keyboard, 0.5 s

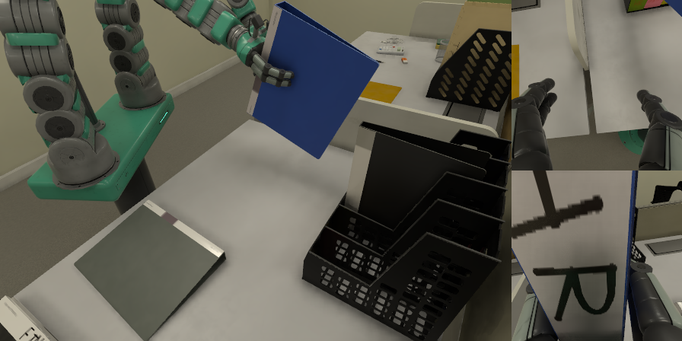R 61 287 682, 72 37 -59, -65 5 -76, 18, tips 0 -25 145, 12 9 146, -12 10 146. L 34 392 994, 42 85 -32, -71 8 -70, 120, tips 0 69 146, 12 -68 147, -12 -68 147. Camera 645, -4 64 77, 100 6 0

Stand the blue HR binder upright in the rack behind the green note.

R> d23 f8 w5 k7 q1 l5 x15
